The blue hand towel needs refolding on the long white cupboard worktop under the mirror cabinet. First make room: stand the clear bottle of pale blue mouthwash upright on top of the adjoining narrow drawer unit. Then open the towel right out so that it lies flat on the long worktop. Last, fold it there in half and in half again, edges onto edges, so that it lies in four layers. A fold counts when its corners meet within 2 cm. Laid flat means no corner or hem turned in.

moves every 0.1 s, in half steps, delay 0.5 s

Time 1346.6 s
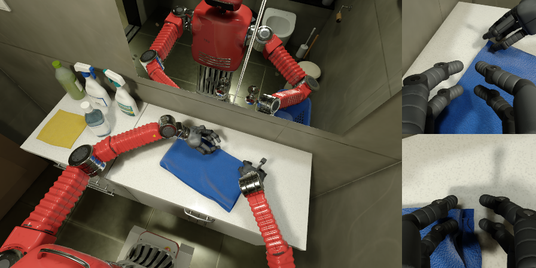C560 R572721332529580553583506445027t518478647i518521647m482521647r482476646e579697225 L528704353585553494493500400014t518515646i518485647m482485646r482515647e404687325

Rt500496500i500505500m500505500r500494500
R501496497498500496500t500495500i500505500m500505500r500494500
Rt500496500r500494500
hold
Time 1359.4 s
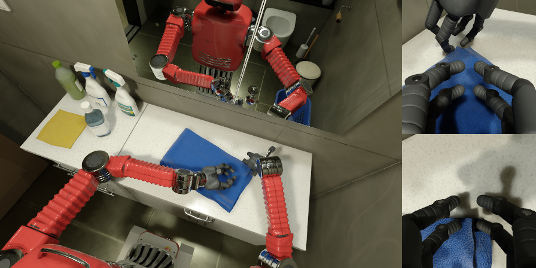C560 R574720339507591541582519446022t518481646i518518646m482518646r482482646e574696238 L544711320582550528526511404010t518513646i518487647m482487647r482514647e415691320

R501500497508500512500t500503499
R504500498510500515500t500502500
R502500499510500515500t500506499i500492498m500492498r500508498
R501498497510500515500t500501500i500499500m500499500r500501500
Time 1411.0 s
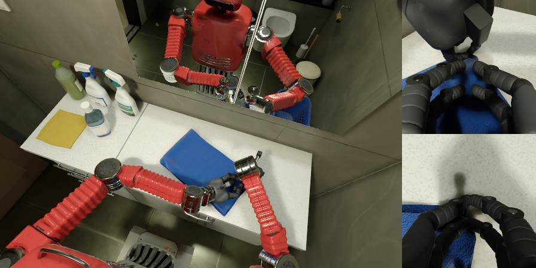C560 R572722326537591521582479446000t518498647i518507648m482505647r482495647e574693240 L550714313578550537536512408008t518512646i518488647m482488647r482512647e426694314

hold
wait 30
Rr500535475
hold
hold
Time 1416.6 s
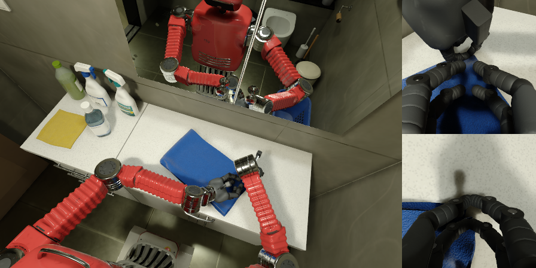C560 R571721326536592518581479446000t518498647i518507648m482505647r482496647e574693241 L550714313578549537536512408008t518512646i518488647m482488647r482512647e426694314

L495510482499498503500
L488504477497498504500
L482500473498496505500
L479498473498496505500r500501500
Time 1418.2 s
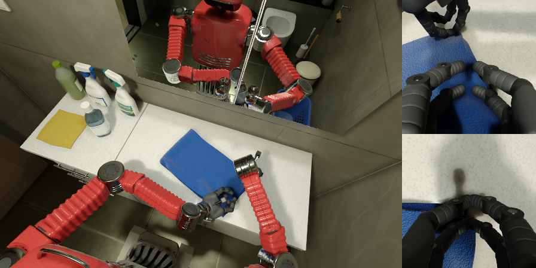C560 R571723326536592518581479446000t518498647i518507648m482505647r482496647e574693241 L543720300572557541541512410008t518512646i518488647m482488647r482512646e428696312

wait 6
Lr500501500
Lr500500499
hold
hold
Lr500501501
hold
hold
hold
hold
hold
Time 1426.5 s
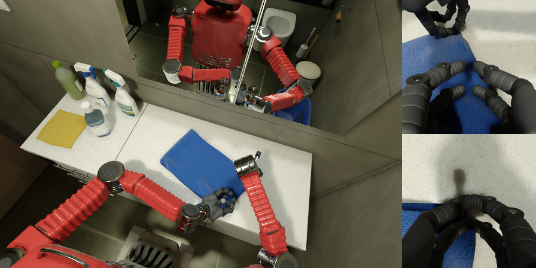C560 R571723326536592518581479446000t518498647i518507648m482505647r482496647e574694241 L543720299571557541542512410008t518512646i518488647m482488647r482512646e428696312

L484500474498498505500
L485498476497498504500
L485490481
L490478485e505478502
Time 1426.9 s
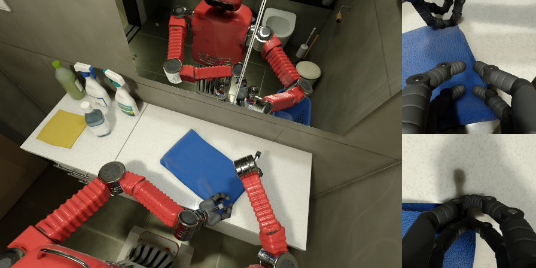C560 R571723326536592518581479446000t518498647i518507648m482505647r482496647e574694241 L539720293568560542544512411008t518512646i518488647m482488647r482512646e430696311

L499466498502500499500r500500501e504458507
L512462514503502496500r500499500e499460507
L528474537503506494500r500499500
L542490555504508491500
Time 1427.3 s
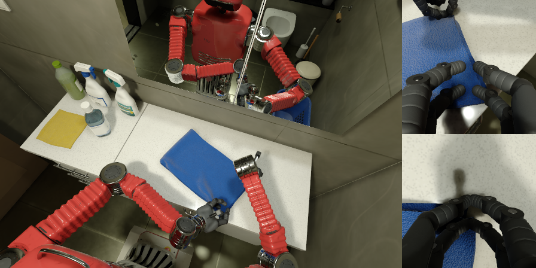C560 R571723326536592518581479446000t518498647i518507648m482505647r482496647e574694241 L535720288566563542545512412008t518512646i518488647m482488647r482512646e431696311

L548500563505508488500
L550500566507510487500
L547500561505510488500
L547502559505510488500
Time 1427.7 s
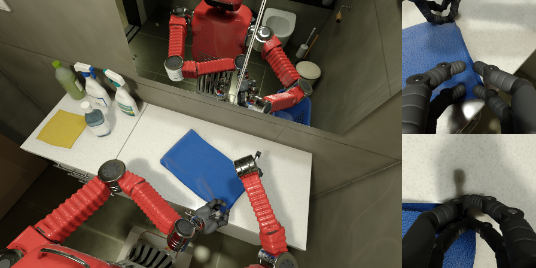C560 R571723326536592518581479446000t518498647i518507648m482505647r482496647e574694241 L534715287566562542546512412008t518512646i518488647m482488647r482513647e431689312

L536510542504508491500
L519516519
L510520502501502497500
L503522494
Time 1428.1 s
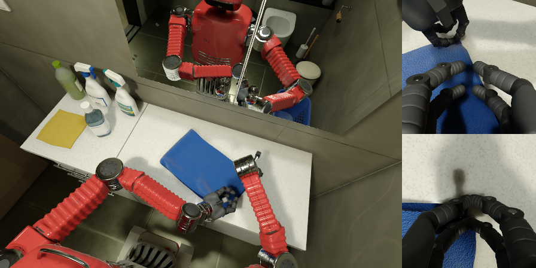C560 R571723326536592518581479446000t518498647i518507648m482505647r482496647e574693241 L545714300573555540541512409008t518512646i518488647m482488647r482512647e429690313

L495516487500498500500
L490506480499496503500
L484500474497496504500
L481500472498496505500
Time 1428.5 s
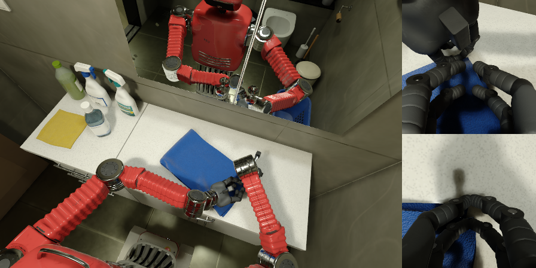C560 R571723326536592518581479446000t518498647i518507648m482505647r482496647e574693241 L552716309578550538537512408008t518512646i518488647m482488647r482512647e429692313

L479498473498496505500
L481498472498496505500r500501500
L481498472497496506500
L481498472497496506500
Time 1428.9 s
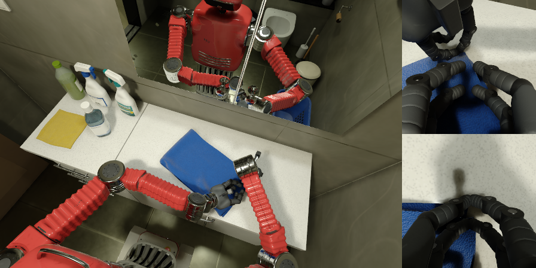C560 R571723326536592518581479446000t518498647i518507648m482505647r482496647e574693241 L552719307577550539538512408008t518512646i518488647m482488647r482512647e429694312

L481496472498496505500
L482496473498496505500
L485498476
L490498485499498503500r500501500
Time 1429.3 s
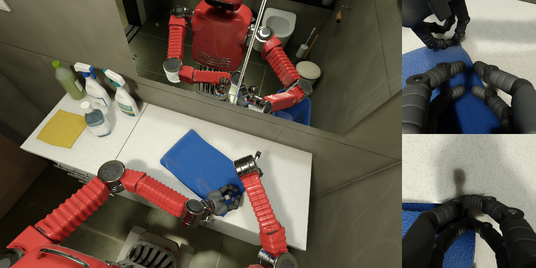C560 R571723326536592518581479446000t518498647i518507648m482505647r482496647e574693241 L548720302574554540540512409008t518512646i518488647m482488647r482511647e429694312

L494498492
hold
hold
hold
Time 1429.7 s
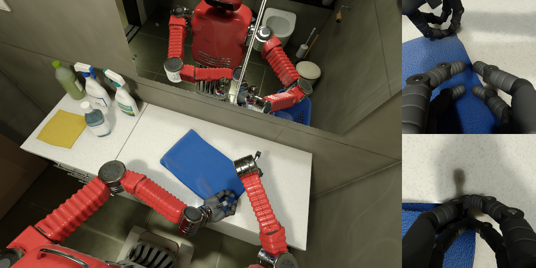C560 R571723326536592518581479446000t518498647i518507648m482505647r482496647e574693241 L544720297572557541542512410008t518512646i518488647m482488647r482512646e430693311

hold
hold
hold
hold
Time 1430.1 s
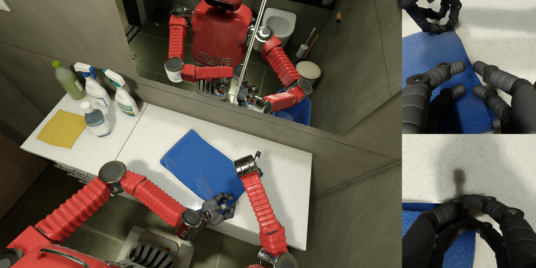C560 R571723326536592518581479446000t518498647i518507648m482505647r482496647e574693241 L542720294570558541543512410008t518512646i518488647m482488647r482512646e431693311

hold
hold
hold
Lr500501501
hold
hold
hold
hold
hold
hold
hold
hold
Lr500500499
hold
hold
hold
hold
Lr500500501
hold
hold
hold
hold
hold
hold
hold
Lr500501500
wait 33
Lr500500499
hold
hold
hold
Lr500500501
hold
hold
hold
hold
hold
hold
hold
Lr500501500
hold
hold
hold
hold
hold
Lr500501501
hold
hold
hold
hold
hold
hold
hold
hold
Lr500500499
hold
hold
hold
Lr500500501
hold
hold
hold
hold
hold
hold
Lr500501500
hold
hold
hold
hold
hold
L495498496500498500500
L492498488498498501500
L488498481497498504500
L484498479
L482498478499498503500
L482498478498496505500
L484498479498496505500
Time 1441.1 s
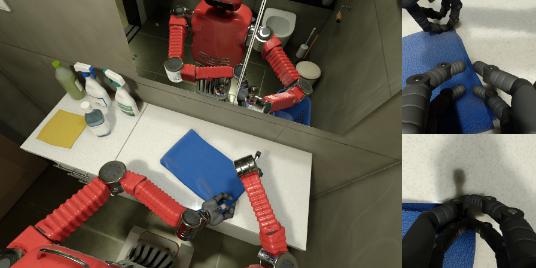C560 R571723326536592518581479446000t518498647i518507648m482505647r482496647e574693241 L542720294570558542543512411008t518512646i518488647m482488647r482512647e431693311

L489498483499496503500
L494500488
hold
R501502497501500502500
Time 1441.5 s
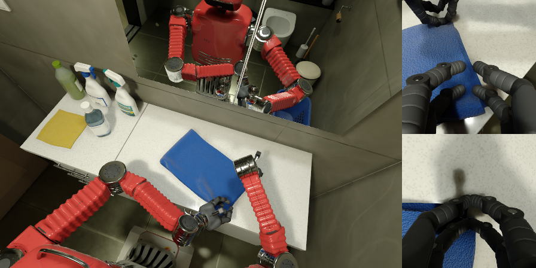C560 R571723326536592518581479446000t518498647i518507648m482505647r482496647e574693241 L538720290568560542544512411008t518512646i518488647m482488647r482512647e431693311

R501500497 L499498498498500501500
R501498497503500505500
R503496496504500507500
R504494495506500508500 Lm500500499
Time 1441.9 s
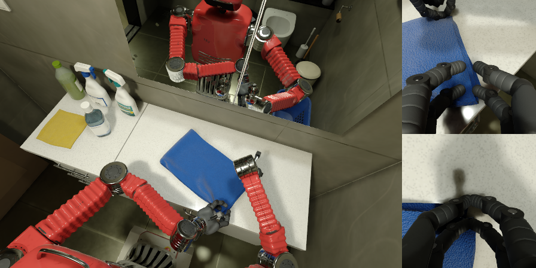C560 R571723326536592518581479446000t518498647i518507648m482505647r482496647e574693241 L536720287566562543546512412008t518512646i518488647m482488647r482513647e432693310

R504492495507500510500t500527482i500461473m500464474
R503492496507500510500t500519488i500470481m500473482r500527483
R504490498507500510500t500509495i500483492m500486493r500513494
R504486498506500508500t500496499i500499498m500501499r500498499
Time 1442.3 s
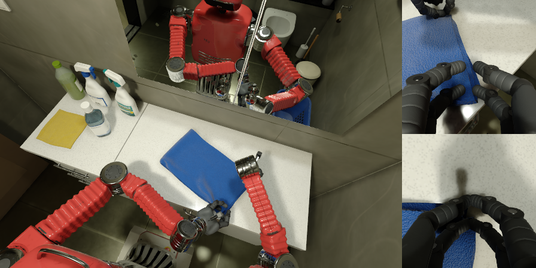C560 R571723326534592519582481446000t518498647i518507648m482505647r482496647e574693240 L536720287566562542546512412008t518512646i518488647m482488647r482513647e432693310

R504482498505500509500t500499500i500497499m500499500r500500499
R503478501504500507500t500497499i500501498m500502499r500497499
R503474501505500506500i500500499m500500499r500499500 Lm500500501
R503476501505500504500t500496499i500503499m500503499r500496500
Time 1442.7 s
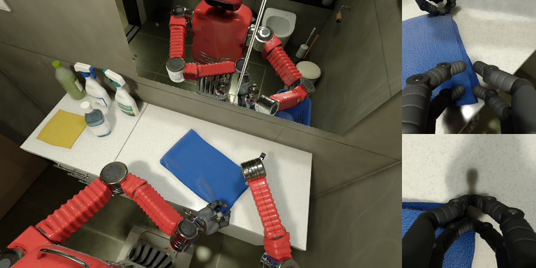C560 R572722325527593523583490445000t518497647i518507648m482505647r482496647e575694237 L536720287566562542546512412008t518512646i518488647m482488646r482513647e432693310

R504480503505500504500t500499500i500501500m500501500r500499500 L499494498
R504486503t500496500i500504500m500504500r500496500 L500486500
R502492504t500498500i500502500m500502500r500498500 L499476503
R501494502502500499500t500495500i500505500m500505500r500495500 L499464503
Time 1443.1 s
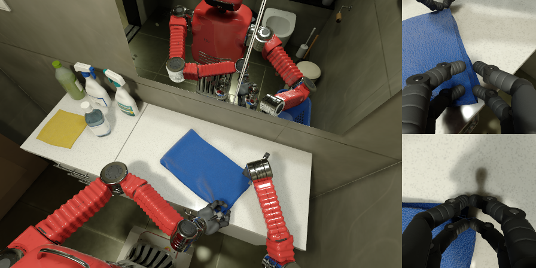C560 R572718325521594526583497445000t518493647i518508647m482507647r482493646e576693235 L536720287566562542546512412008t518512646i518488647m482488646r482513647e432693310

R501496502t500499500i500502500m500502500r500498500 L499456503
R501496502t500496500i500504500m500505500r500496500 L501460502
R502496504502500499500t500498500i500502500m500502500r500498500 L500468500
Rt500495500i500505500m500505500r500495500 L500482500
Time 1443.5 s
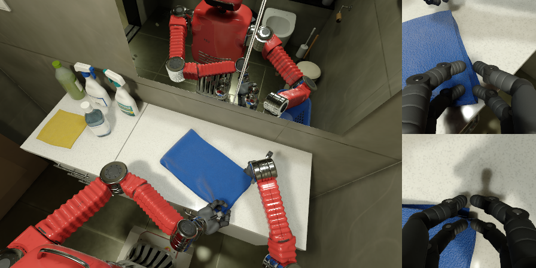C560 R573715326519594529583500445005t518490647i518510647m482510646r482490646e576692235 L536719287565562543546512412008t518512646i518488647m482488647r482513647e432692310

R501496502501500497500t500499500i500502500m500502500r500498500 L499492498
R501494502t500496500i500504500m500504500r500496500
R500494504502500499500t500498500i500502500m500502500r500498500
Rt500495500i500505500m500505500r500495500
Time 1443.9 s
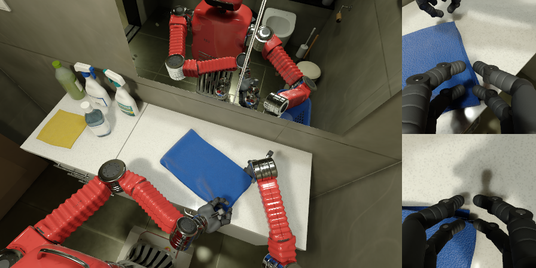C560 R574715327519594530583500445012t518486647i518514647m482514646r482486646e576692235 L536711288566563542546512412008t518512646i518488647m482488647r482513647e433688311

R501496502502500499500t500493500i500507500m500507500r500493500
Rt500490500i500510500m500510500r500490500
Rt500489500i500511500m500511500r500489500
Rt500490500i500511500m500511500r500489500
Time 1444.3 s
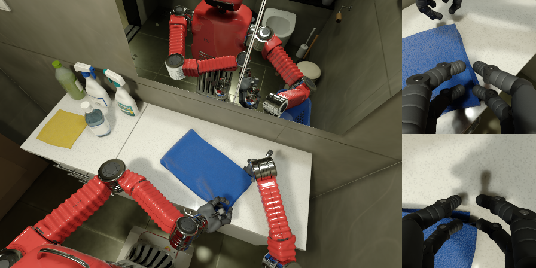C560 R574715328521593530583500445019t518482647i518517647m482517646r482483646e576692236 L536710288565563542546512412008t518512646i518488647m482488647r482513647e433687311

hold
hold
R501498493503500505500t500501500i500501500m500501500r500499500 L498496514502504499500
R501500488507500510500i500498500m500498500r500502500 L495494534503508496500e470512520
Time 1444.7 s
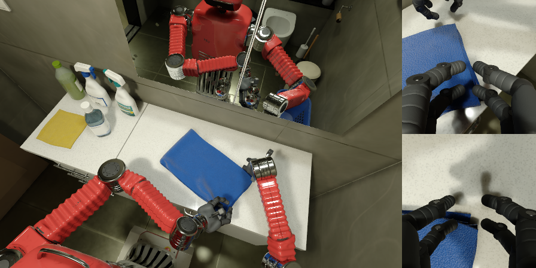C560 R574714329521593531583500445036t518473647i518526647m482526647r482474647e576692236 L536710288566562542546512412008t518512646i518488647m482488647r482513647e433687311

R501502484511500517500t500502500i500497500m500497500r500503500 L492494554503514494500
R500506482513500520500t500509498i500487497m500487497r500513497 L491494565503518492500
R501504479514500522500t500503500i500498500m500498500r500502500 L490494573503518492500
R500504478516500523500t500504500i500497500m500497500r500503500 L493496573503520492500
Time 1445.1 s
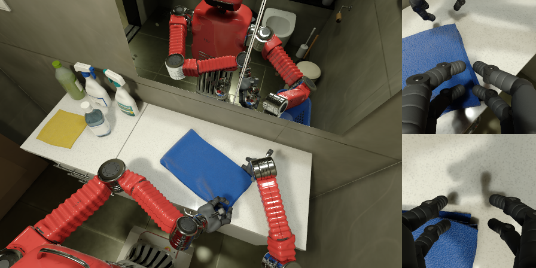C560 R574714329521593531583500445053t518466647i518534647m482534647r482466646e576692236 L536710288566562542546512412008t518512646i518488647m482488647r482513647e433687311

R501506479516500523500i500499501m500499501r500501501 L501498572500524491500
R501508479515500524500t500508499i500488498m500489498r500511498 L508500572495528491500
R500514482514500522500t500500501i500500501m500500501r500500501 L518502574494530492500
R499518485513500520500t500502501i500499501m500499501r500501501 L523504569491532491500
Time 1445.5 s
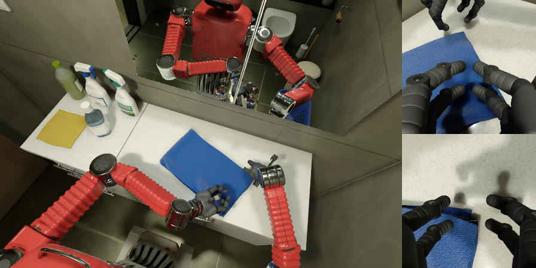C560 R574716326509592539582515445040t518471646i518527645m482527645r482473645e578694229 L535709300573558536536512408008t518512646i518488647m482488647r482513647e423689317

R501520488511500517500t500501500i500498500m500499500r500501500 L523504567491530491500
R500514491508500512500t500509498i500488497m500488497r500512497 L521504561493528490500
R499508494505500506500t500502500i500499500m500499500r500501500 L521502557494526492500t500501500i500499500m500499500
Rt500502500i500497500m500498500r500502500 L520502551494522492500
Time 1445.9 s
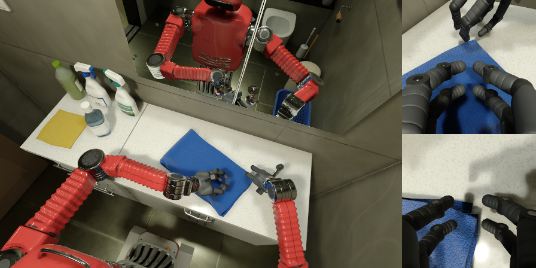C560 R574718322494587549578535448031t518476646i518522645m482523645r482477645e581696218 L536709315581554521520509402008t518512646i518488647m482488647r482513647e411691322

R499498498t500497501i500505502m500505502r500495502 L513500534496516493500
L506500515498510496500
Rr500498501
Rm500501500
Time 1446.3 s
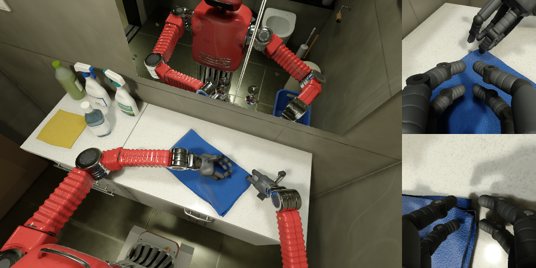C560 R573722320485582555574546451022t518480646i518517645m482518645r482482645e582697210 L541711329587550500499502400008t518512646i518488647m482488647r482513647e409691323

Ri500501500 L499498498
hold
hold
R498500501495500496500t500502499i500497499m500497499r500503499
